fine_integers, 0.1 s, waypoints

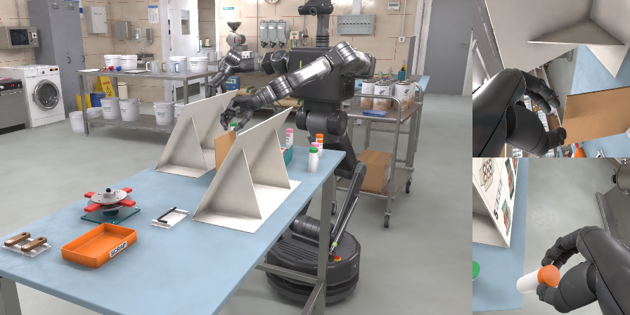R 387 -327 1042, 0 0 -100, 98 -18 0, 23, tips 15 28 124, 24 65 125, 6 66 126, -10 43 56, -22 42 51. L 767 90 1051, 79 7 -61, -15 98 -8, 28, tips 15 -26 124, 24 -68 125, 6 -69 125, -10 -40 66, -21 -39 60. Base. Camera 1825 1023 1380, -72 -62 -30, -65 76 -1
38742,-32710,104150,-24093,-20107,16,2290,1543,2761,12419,2419,6454,12524,628,6649,12551,-977,4302,5556,-2188,4198,5097,76718,8953,105054,-2155,22183,-43,2777,1537,-2561,12425,2380,-6805,12535,597,-6871,12513,-984,-4029,6627,-2118,-3889,5996,0,0,0

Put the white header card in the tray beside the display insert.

38714,-32718,104216,-24148,-20012,-5,890,1609,4451,11923,2307,5829,12348,650,5740,12148,-1001,4151,5684,-2123,4105,5173,77422,9050,104091,-2150,22170,-51,2076,1537,-2950,12425,2379,-6319,12534,597,-6384,12512,-976,-4021,6527,-2091,-3889,6029,22,35,-3
